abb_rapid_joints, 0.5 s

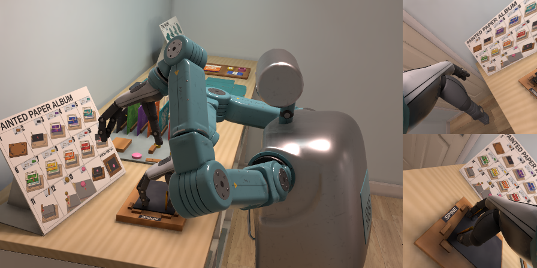R joints 116 -18 -88 93 63 -91 93, 412 195 48, -1 0 -100, 95 31 -1, 49, tips 15 15 124, 22 79 126, 3 79 125. L joints 169 74 -92 114 98 -115 53, 392 388 303, 0 0 -100, -95 -31 0, 96, tips 15 12 123, 21 -106 124, 4 -106 125. Torso joints 154. Base. Camera -115 1300 717, 33 -87 -35, -92 -38 9
T_ROB_R: MoveAbsJ [115.7,-17.9,-87.9,93.4,62.5,-90.8,93.5], vmax, fine, tool0;
T_ROB_R: g_MoveTo 48.7;
T_ROB_R: Set_thumb [15.0,14.9,124.2];
T_ROB_R: Set_index [21.6,78.6,125.5];
T_ROB_R: Set_middle [3.4,78.6,125.0];
T_ROB_L: MoveAbsJ [168.6,74.5,-92.1,113.6,97.7,-115.5,52.7], vmax, fine, tool0;
T_ROB_L: g_MoveTo 96.0;
T_ROB_L: Set_thumb [15.2,12.0,123.1];
T_ROB_L: Set_index [21.2,-105.7,124.2];
T_ROB_L: Set_middle [4.1,-106.2,125.3];
Set_torso [154.0];
Set_base [0.0,0.0,0.0];

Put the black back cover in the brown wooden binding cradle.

T_ROB_R: MoveAbsJ [115.6,-18.8,-87.9,92.3,62.4,-90.7,93.3], vmax, fine, tool0;
T_ROB_R: g_MoveTo 47.1;
T_ROB_R: Set_thumb [15.0,16.7,124.2];
T_ROB_R: Set_index [21.2,78.5,125.0];
T_ROB_R: Set_middle [3.7,77.6,124.9];
